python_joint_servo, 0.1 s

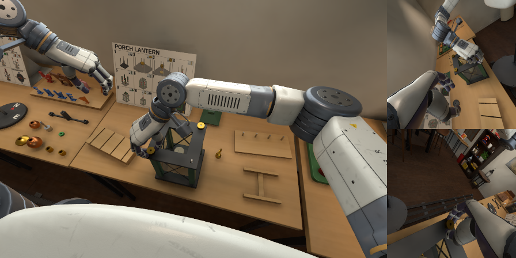R joints 78 -3 -90 90 101 -62 -42, 331 203 984, 0 -1 -100, -62 79 -1, 18, tips 14 32 123, 24 66 125, 6 64 125, -10 40 64, -21 39 57. L joints 79 88 -70 103 124 -80 -61, 426 392 1107, 0 0 -100, -25 97 0, 44, tips 15 -17 124, 24 -77 125, 6 -76 125, -10 -40 66, -21 -39 59. Torso joints 754. Base. Head 14 55. Camera 121 15 1454, 56 14 -82, 24 -97 0
right.servo_j([1.356, -0.051, -1.574, 1.562, 1.765, -1.075, -0.726])
right.gripper.move(0.018)
right.move_thumb(0.014, 0.032, 0.123)
right.move_index(0.024, 0.066, 0.125)
right.move_middle(0.006, 0.064, 0.125)
right.move_ring(-0.010, 0.040, 0.064)
right.move_little(-0.021, 0.039, 0.057)
left.servo_j([1.380, 1.529, -1.230, 1.799, 2.156, -1.392, -1.058])
left.gripper.move(0.044)
left.move_thumb(0.015, -0.017, 0.124)
left.move_index(0.024, -0.077, 0.125)
left.move_middle(0.006, -0.076, 0.125)
left.move_ring(-0.010, -0.040, 0.066)
left.move_little(-0.021, -0.039, 0.059)
torso.move(0.754)
base.move(0.000, 0.000, 0.000)
head.move(0.240, 0.961)

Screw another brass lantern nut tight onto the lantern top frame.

right.servo_j([1.420, 0.018, -1.653, 1.743, 1.495, -0.873, -0.142])
right.gripper.move(0.003)
right.move_thumb(0.016, 0.046, 0.119)
right.move_index(0.023, 0.057, 0.123)
right.move_middle(0.006, 0.056, 0.122)
right.move_ring(-0.010, 0.040, 0.061)
right.move_little(-0.020, 0.039, 0.054)
left.servo_j([1.381, 1.528, -1.229, 1.798, 2.155, -1.394, -1.057])
left.move_ring(-0.010, -0.040, 0.065)
left.move_little(-0.021, -0.040, 0.059)
